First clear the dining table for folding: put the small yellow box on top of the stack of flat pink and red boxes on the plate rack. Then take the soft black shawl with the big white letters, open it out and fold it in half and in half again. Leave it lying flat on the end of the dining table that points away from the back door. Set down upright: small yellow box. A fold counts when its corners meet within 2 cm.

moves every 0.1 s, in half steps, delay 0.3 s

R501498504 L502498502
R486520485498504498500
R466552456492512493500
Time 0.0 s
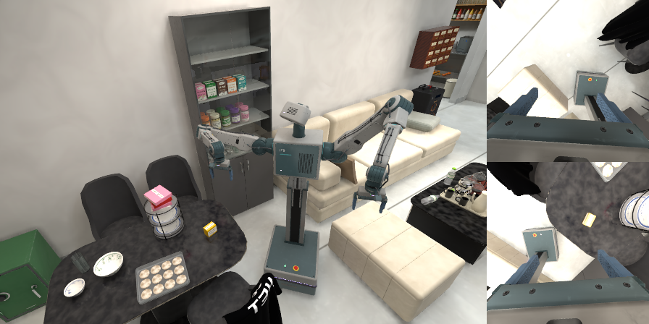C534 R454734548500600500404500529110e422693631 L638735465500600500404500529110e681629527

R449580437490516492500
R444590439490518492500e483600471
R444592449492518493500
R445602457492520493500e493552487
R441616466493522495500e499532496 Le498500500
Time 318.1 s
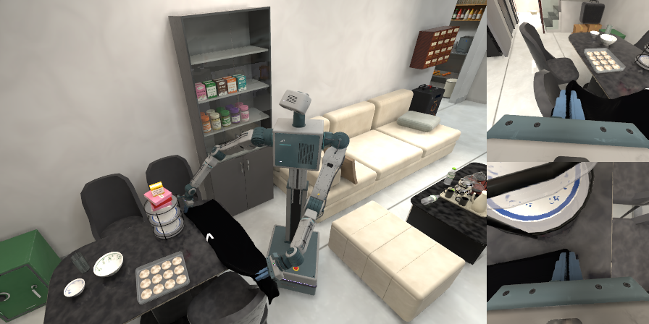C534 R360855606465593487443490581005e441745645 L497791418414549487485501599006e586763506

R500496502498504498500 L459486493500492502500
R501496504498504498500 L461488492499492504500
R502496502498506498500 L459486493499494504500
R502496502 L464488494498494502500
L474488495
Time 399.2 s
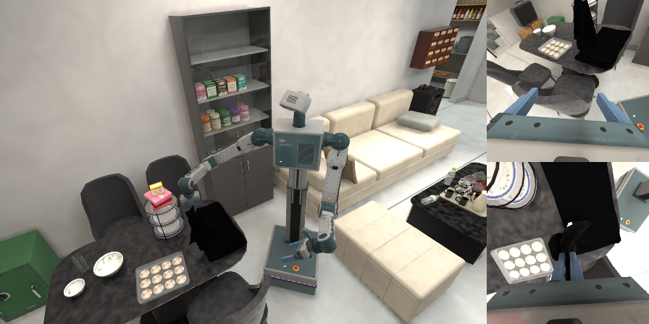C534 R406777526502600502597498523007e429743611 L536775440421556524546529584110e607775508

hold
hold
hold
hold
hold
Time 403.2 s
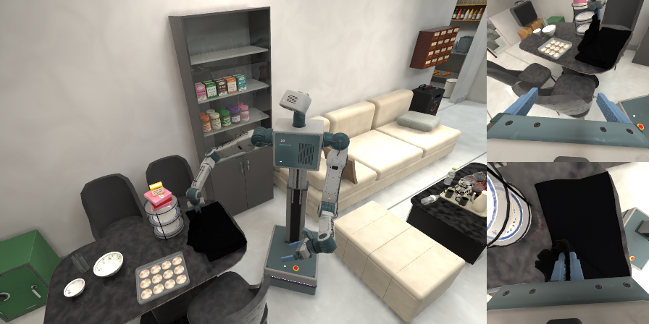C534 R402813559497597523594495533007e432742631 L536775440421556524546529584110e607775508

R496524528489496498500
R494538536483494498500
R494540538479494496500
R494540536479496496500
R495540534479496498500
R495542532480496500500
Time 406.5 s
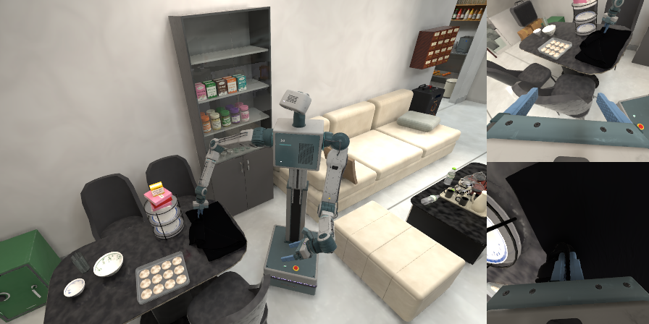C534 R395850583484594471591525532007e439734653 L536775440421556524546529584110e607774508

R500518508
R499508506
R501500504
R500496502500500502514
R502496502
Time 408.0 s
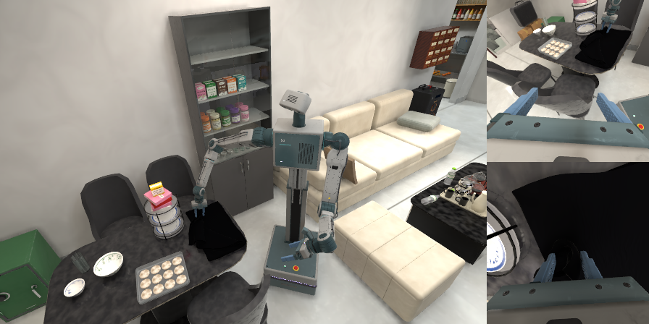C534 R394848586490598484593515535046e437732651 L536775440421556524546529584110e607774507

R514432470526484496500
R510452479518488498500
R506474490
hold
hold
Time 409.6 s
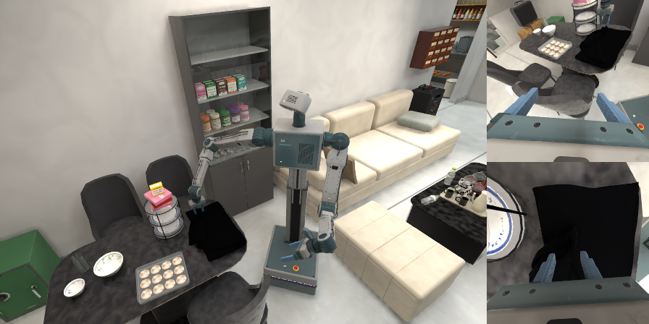C534 R397832580496600509588500547046e430726643 L536775440421556524546529584110e607775508

R487472396495482507500
R482478398493484508500
R473490397493488508500
R468504401493490508500
R468520403495492507500
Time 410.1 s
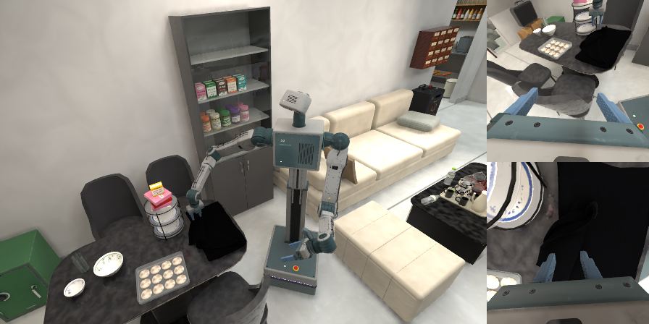C534 R396827561493600506582503558046e434741636 L536775440421556524546529584110e607774508

R473534406495490507500
R484542407497490505500
R493544413499490504500
R499532441
R502516471
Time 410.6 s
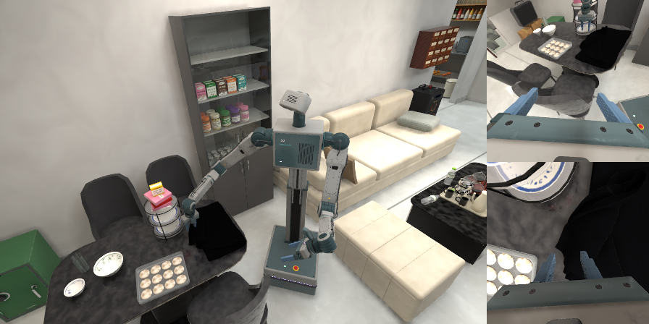C534 R389831537488599500576509565046e441760616 L536775440421556524546529584110e607775508

R501502496
hold
hold
hold
hold
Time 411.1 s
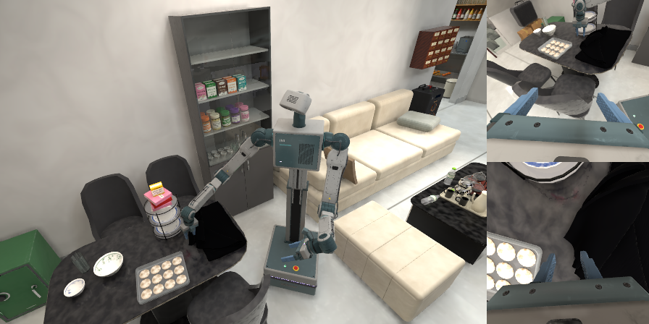C534 R388836527486599500573510567046e447768601 L536775440421556524546529584110e607775508

R495518505501496494496
R488540509501490487493
R483558514502488483500
R481562514504488483500
R480560513505488485500
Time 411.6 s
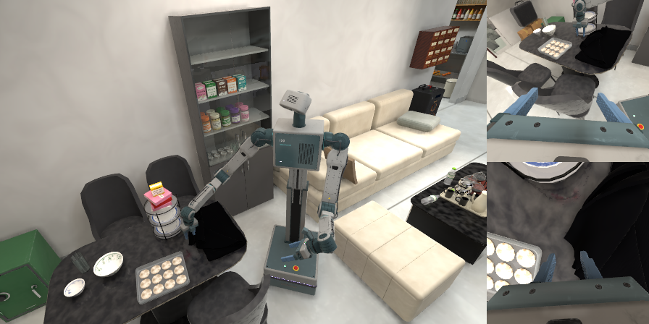C534 R387838527488599500573509568046e447768600 L536775440421556524546529584110e607775508

R482556512505488485496
R490538508
R497516507501496496500
hold
hold
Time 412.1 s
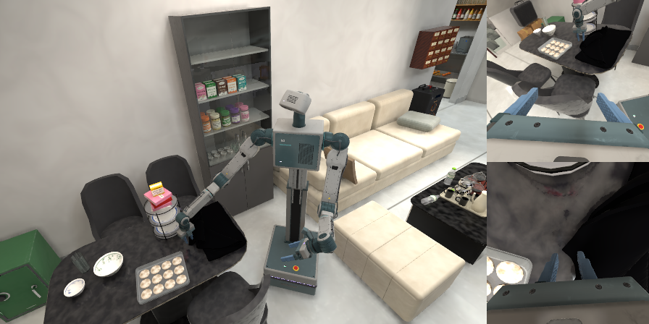C534 R383852530501600503566497575035e447766587 L536775440421556524546529584110e607775508

hold
hold
hold
R502508500
R504518499
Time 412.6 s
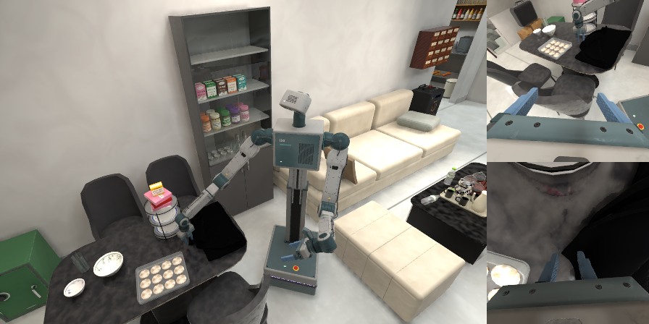C534 R382853530502600503566497575035e446765583 L536775440421556524546529584110e607775508

R504528501
R504528501
R504524501
R502518502
hold
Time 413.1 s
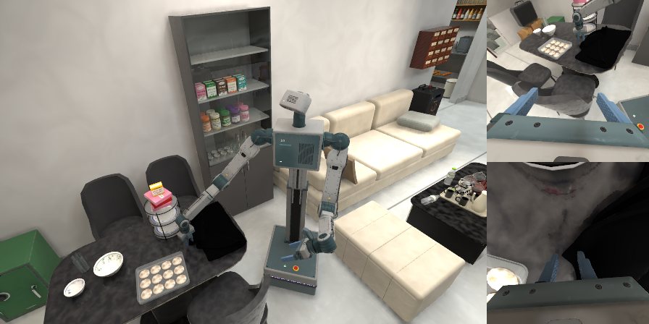C534 R382857530502600503566496575035e447765580 L536775440421556524546529584110e607775508

hold
hold
R504502501500500500495
hold
hold
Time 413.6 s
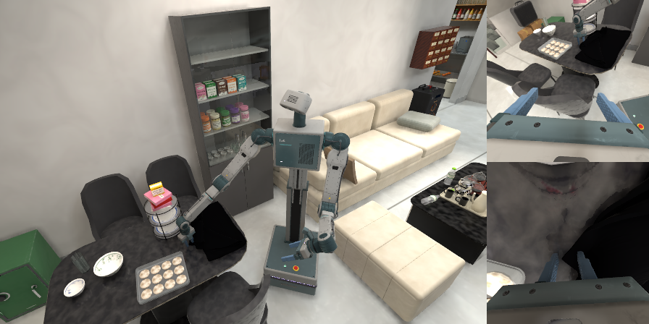C534 R382860530502600503566497575035e447763575 L536775440421556524546529584110e607775508

hold
R504502501498500500497
hold
hold
hold
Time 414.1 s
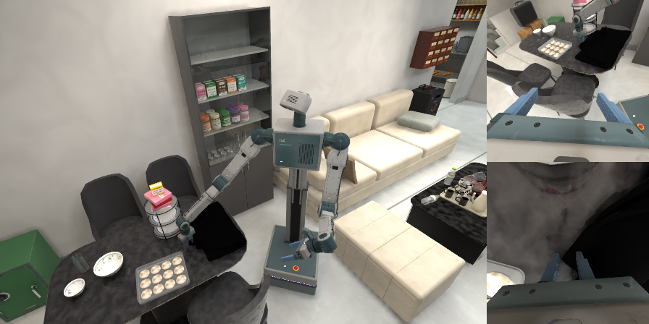C534 R382860530502600503565496576027e447763575 L536775440421556524546529584110e607775508

R502502502500500500495
hold
hold
hold
hold
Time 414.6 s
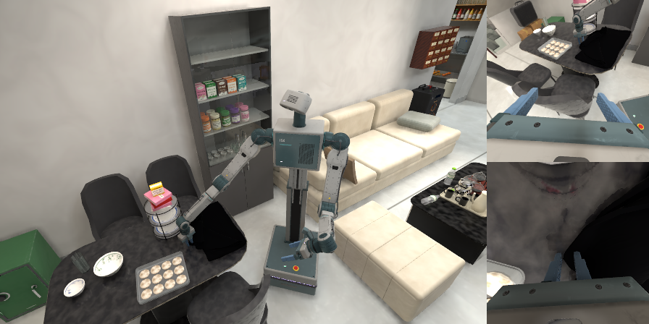C534 R382860530502600503565496576023e447763575 L536775440421556524546529584110e607775508

R502502502498500500494
hold
hold
hold
R504504501500500500494
hold
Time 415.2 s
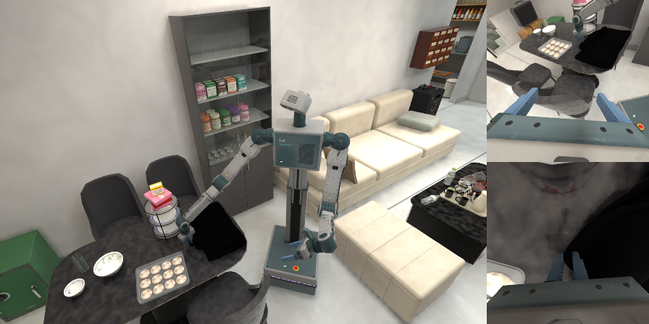C534 R382860530502600503565496576017e447763575 L536775440421556524546529584110e607775508

hold
hold
R504504501500500502496
hold
R505504503500500500503
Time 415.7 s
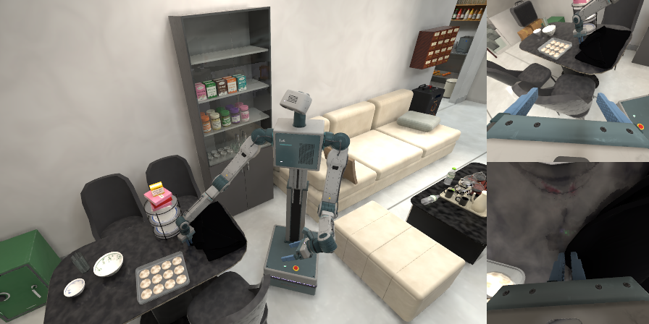C534 R382860530503600503565496576011e447763574 L536775440421556524546529584110e607775508

hold
R504504501498500500495
R505504503
hold
hold
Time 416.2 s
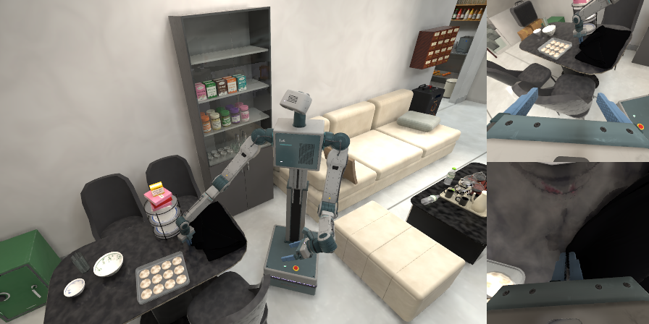C534 R382860530502600503565496576007e447763574 L536775440421556524546529584110e607775508

hold
hold
hold
hold
hold
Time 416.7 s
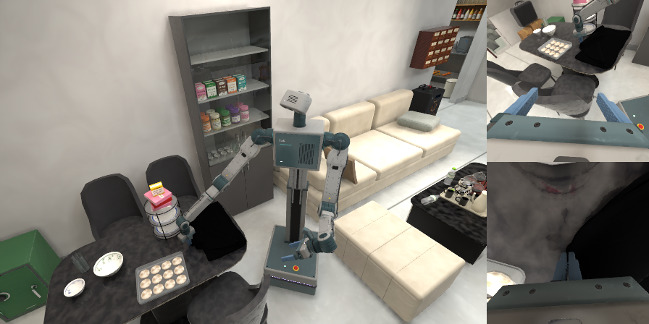C534 R382860530502600503565497576003e447764576 L536775440421556524546529584110e607775508

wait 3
R505490503
R505478505
R506464509
R506454511
R510446518
R515440521
R514436526
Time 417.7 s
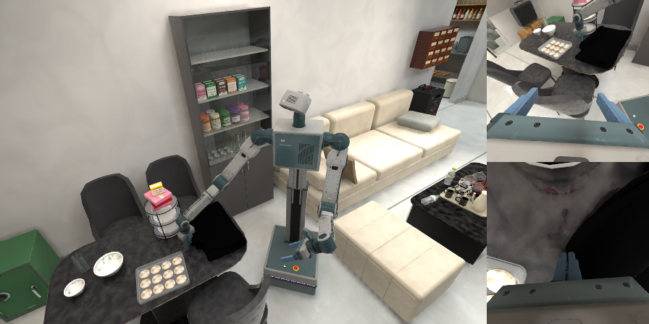C534 R382857530502600503565497576003e447765580 L536775440421556524546529584110e607775508

R516440525
R510458518
hold
hold
hold
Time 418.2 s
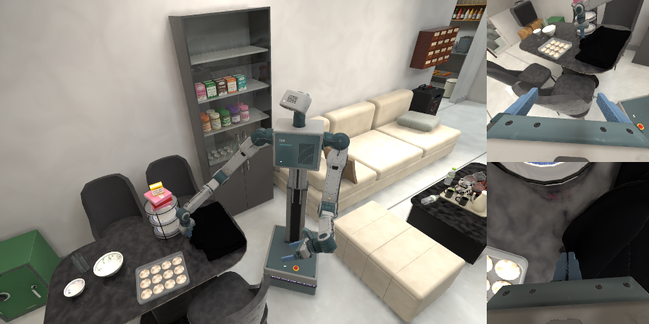C534 R385844535501600502565497576003e445766596 L536775440421556524546529584110e607775508

hold
hold
R503496503500500500500
hold
R503494503
R504478507501500504500
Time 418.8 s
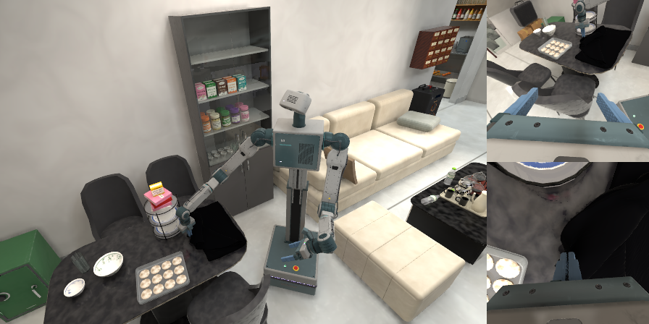C534 R385843535502600503565497576003e444765598 L536775440421556524546529584110e607775508

R505454515502500508500
R509434523505498511500
R514424528505498513500
R521424530507496513500
R523426532508496510500
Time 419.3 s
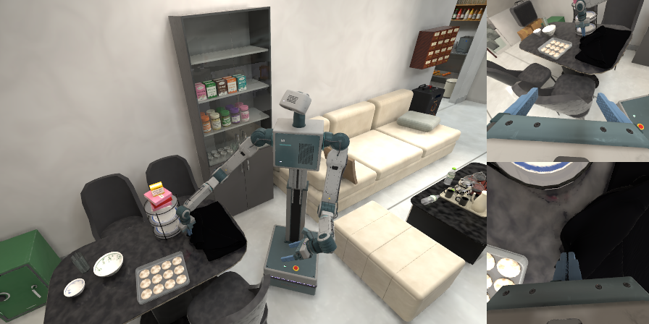C534 R385840536500600503566498575003e444765602 L536775440421556524546529584110e607775508

R524428536510496510500
R523430538511496512500
R522432542513496513500
R522434546515494513500
R524436552517494513500
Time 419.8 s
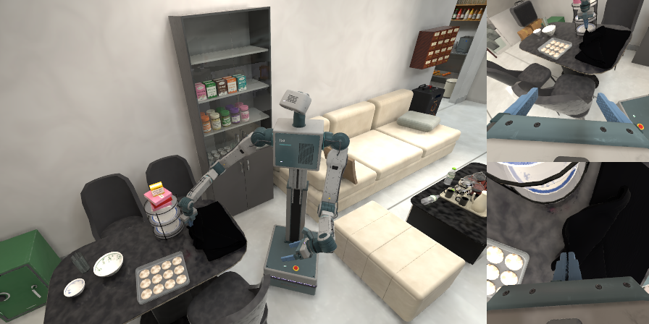C534 R389825543490599508564500577003e439758616 L536775440421556524546529584110e607775508

R527440556519494512500
R528448561521496514500
R529456565524496515500
R528466572526496515500
R529476576526496515500
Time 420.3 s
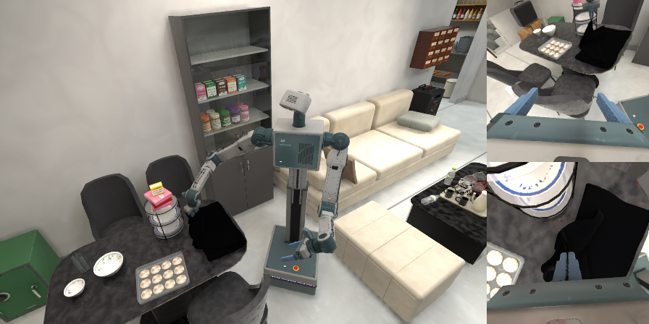C534 R393812551481597517561498579003e433746628 L536775440421556524546529584110e607775508

R530486579525496513500
R530494579523496513500
R528498580523496511500
R528502580523496511500
R527502578523496509500
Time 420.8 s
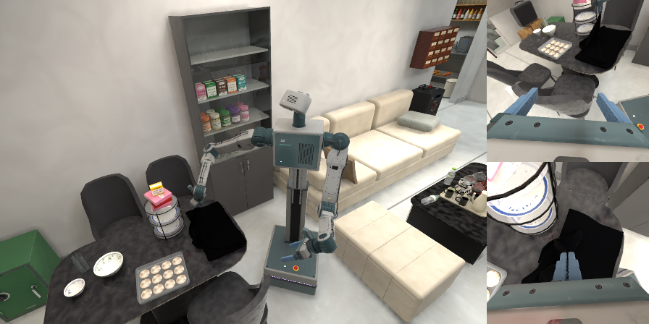C534 R399805568468588535559490580003e430733636 L536775440421556524546529584110e607775508

R529504578521496510500
R523500558516496507500
R516498533
R507496513
hold
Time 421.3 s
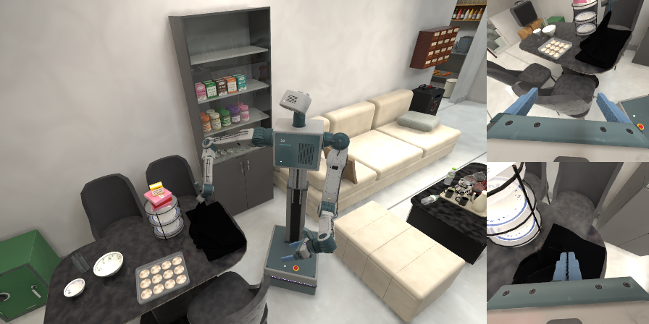C534 R404806585460578547558482580003e428724641 L536775440421556524546529584110e607775508

hold
hold
hold
hold
R503496503
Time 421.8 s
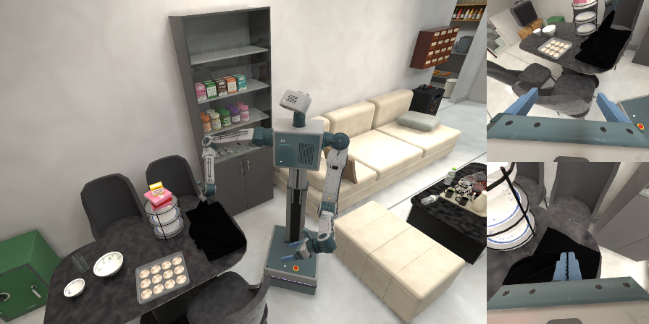C534 R406806589458576550557480579003e428722642 L536775440421556524546529584110e607775508

hold
R503496503
hold
hold
hold
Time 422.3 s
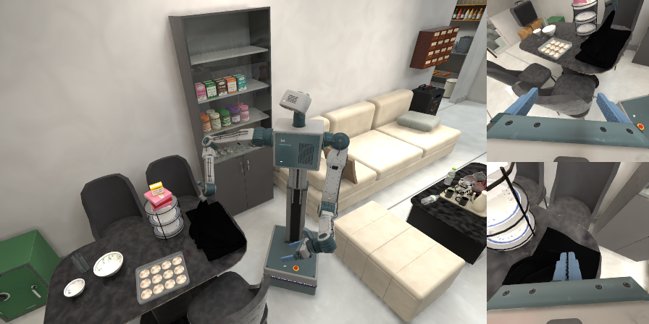C534 R406806589458576550557480579003e428722642 L536775440421556524546529584110e607775508

R509508521502498502500
R515520540504496501500
R520530555506496501500
R521530559506496501500
R523530558506496501500
R521530559
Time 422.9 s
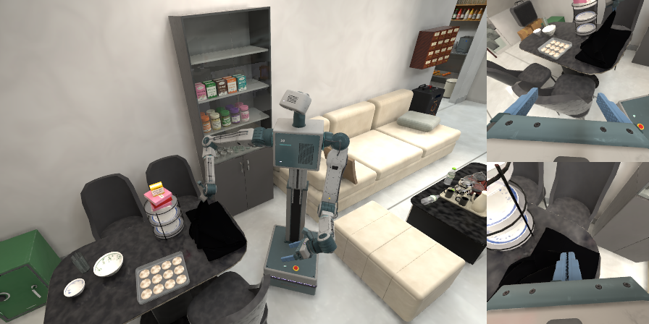C534 R407808591457575550557479580003e428721643 L536775440421556524546529584110e607775508

R523532558504496499500
R523534556503494497500
R522536554501494496500
R520538553499494494500
R519540551497496495500
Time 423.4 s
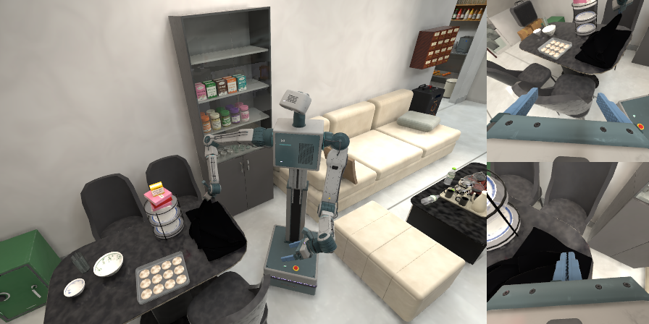C534 R411816604455573552554476581003e431720648 L536775440421556524546529584110e607775508

R521544549496496493500
R520546545494494491500
R518548543494494489500
R518548543492494490500
R517546541492494492500
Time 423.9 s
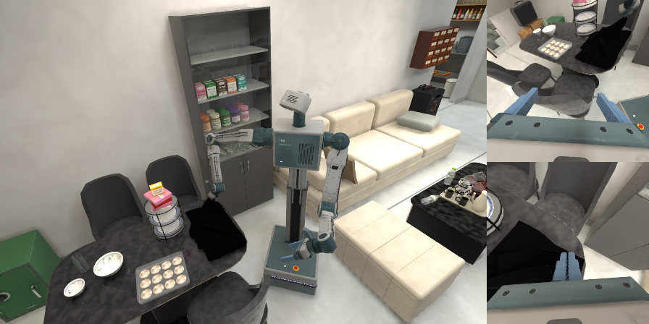C534 R415824614456575550551475582003e435721654 L536775440421556524546529584110e607774508

R515532530
R507514515497498497500
hold
hold
hold
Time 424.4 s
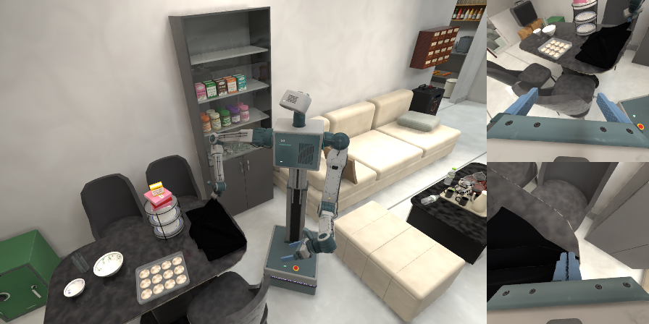C534 R418835624459580544545476586003e440724660 L536775440421556524546529584110e607774507

hold
hold
R514496509500498500500
R524496517
R532496526
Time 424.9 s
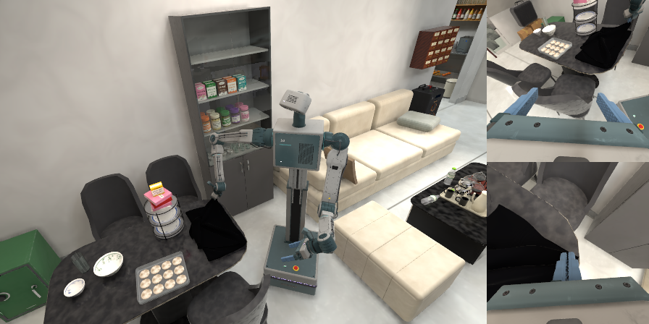C534 R418836624460581543545476586003e440724660 L536775440421556524546529584110e607774507

R533498528502498498500
R533502530501498496500
R533504528501498496500
R533506528501498496500
R530508526503500495500
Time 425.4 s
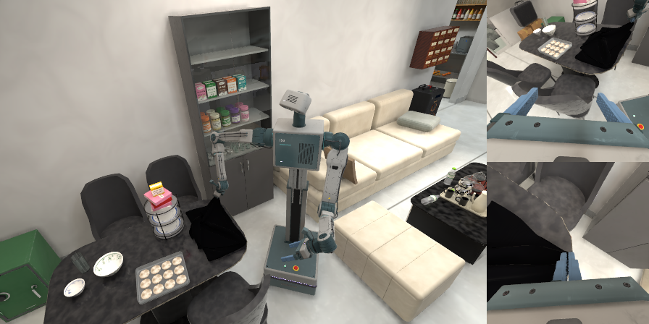C534 R423836628460581543544475586003e441722662 L536775440421556524546529584110e607774507

R521504520
R511502512502500498500
hold
R502498502
hold
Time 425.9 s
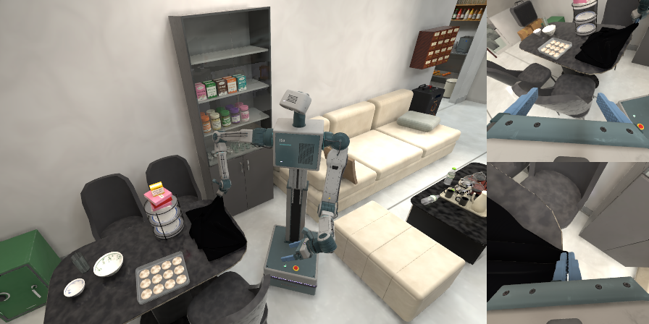C534 R429838633463582544543473586003e444723666 L536775440421556524546529584110e607774507

hold
hold
R501496512502500502500
R499498525507502503500
R499498533509504504500
R499498535511504504500
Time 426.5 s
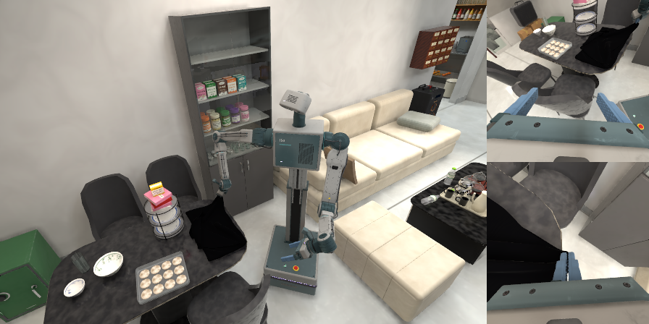C534 R429838634463582544542473586003e444723666 L536775440421556524546529584110e607774507

R499496535511504504500
R499496533511504504500
R499496523
R501496512
hold
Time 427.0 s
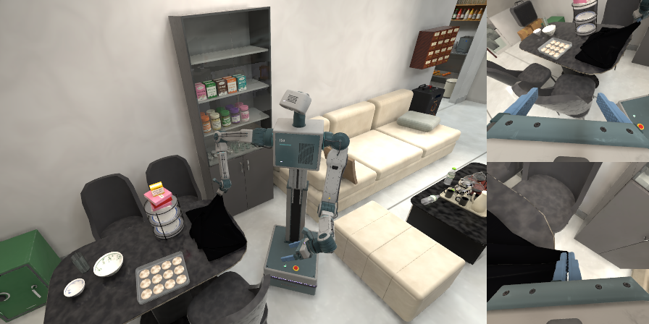C534 R428838639462578550545469583003e446724668 L536775440421556524546529584110e607774507

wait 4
R502498502
hold
hold
R491510498496498499500
R483522496491494496500
R476530495486492493500
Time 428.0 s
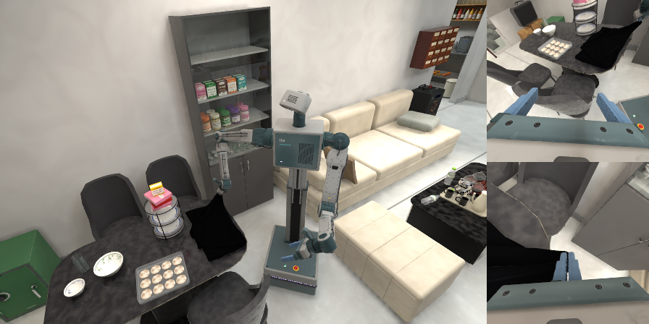C534 R428838642462576553547467582003e447724669 L536775440421556524546529584110e607774507

R476532493484492491500
R476532491482492492500
R477532489480492492500
R477532489480490492500
R479534488478490493500
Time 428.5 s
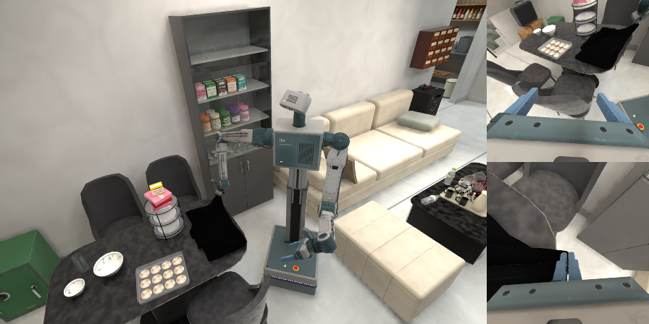C534 R424843641463581546542471586003e447725668 L536775440421556524546529584110e607774507

R479534486476490493500
R481532486474492493500
R487520488480494494500
hold
hold
